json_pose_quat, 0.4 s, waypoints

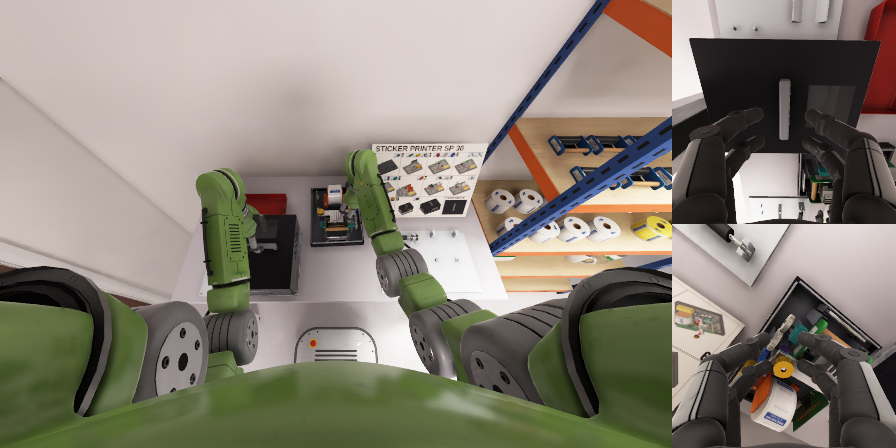R 555 -69 110, 0 0 -100, -65 76 0, 29, tips 18 -22 147, 18 23 146, -18 23 147, -18 -23 147. L 413 254 182, 0 0 -100, 100 0 0, 46, tips 18 31 147, 18 -31 146, -18 -31 147, -18 31 146. Base. Head 0 60. Camera 100 1 821, 50 0 -87, 0 -100 0
{"right": {"position": [0.555, -0.069, 0.110], "rotation": [0.002, -0.345, 0.939, 0.000], "gripper": 0.029, "thumb": [0.018, -0.022, 0.147], "index": [0.018, 0.023, 0.146], "middle": [-0.018, 0.023, 0.147], "ring": [-0.018, -0.023, 0.147]}, "left": {"position": [0.413, 0.254, 0.182], "rotation": [0.000, 0.706, 0.708, -0.001], "gripper": 0.046, "thumb": [0.018, 0.031, 0.147], "index": [0.018, -0.031, 0.146], "middle": [-0.018, -0.031, 0.147], "ring": [-0.018, 0.031, 0.146]}, "base": [0.000, 0.000, 0.000], "head": [0.002, 1.048]}

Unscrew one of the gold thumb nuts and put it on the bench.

{"right": {"position": [0.551, -0.062, 0.111], "rotation": [0.001, -0.119, 0.993, -0.001], "index": [0.018, 0.023, 0.147], "middle": [-0.018, 0.022, 0.147]}, "left": {"position": [0.412, 0.253, 0.182], "gripper": 0.047, "index": [0.018, -0.032, 0.146], "middle": [-0.018, -0.032, 0.146]}}
